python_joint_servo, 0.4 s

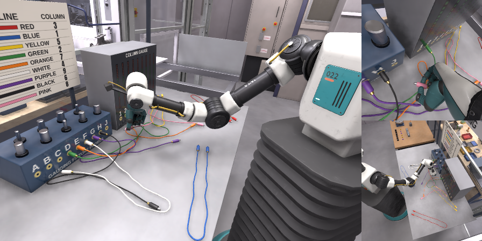R joints 36 19 74 -3 -107 102, 528 -436 53, 25 26 -94, -33 -89 -33, 2, tips 18 34 106, 19 57 108, 7 45 62, -10 43 56, -22 42 51. Torso joints 370. Base. Camera 630 297 515, -36 -80 -48, -93 37 8
arm.servo_j([0.636, 0.337, 1.297, -0.060, -1.870, 1.784])
arm.gripper.move(0.002)
arm.move_thumb(0.018, 0.034, 0.106)
arm.move_index(0.019, 0.057, 0.108)
arm.move_middle(0.007, 0.045, 0.062)
arm.move_ring(-0.010, 0.043, 0.056)
arm.move_little(-0.022, 0.042, 0.051)
torso.move(0.370)
base.move(0.000, 0.000, 0.000)

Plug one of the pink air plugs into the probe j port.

arm.servo_j([0.623, 0.249, 1.254, -0.284, -1.758, 2.070])
arm.gripper.move(0.000)
arm.move_thumb(0.019, 0.039, 0.104)
arm.move_index(0.020, 0.051, 0.105)
arm.move_middle(0.007, 0.044, 0.063)
